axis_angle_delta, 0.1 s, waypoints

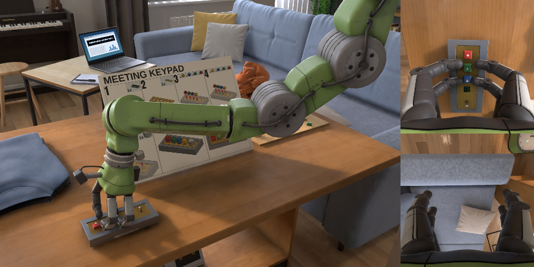R 388 -733 208, 0 0 -100, 0 100 0, 126, tips 18 -74 147, 18 74 147, -18 74 147, -18 -74 147. L 286 669 23, 1 24 -97, 100 -2 1, 17, tips 18 18 131, 18 -15 130, -18 -15 129, -18 16 130. Base. Camera -363 841 574, 75 -48 -46, -53 -85 1

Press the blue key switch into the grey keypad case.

right position: 0.0 -0.1 0.0; rotation: -0.38 -0.91 -0.18 0.1
left position: 0.0 0.0 0.1; rotation: 0.72 -0.65 0.24 0.6; gripper: 2.4; thumb: 0.0 0.3 0.0; index: 0.0 -0.5 0.1; middle: 0.0 -0.7 0.2; ring: 0.0 0.6 0.2
base: 0.0 0.0 0.0
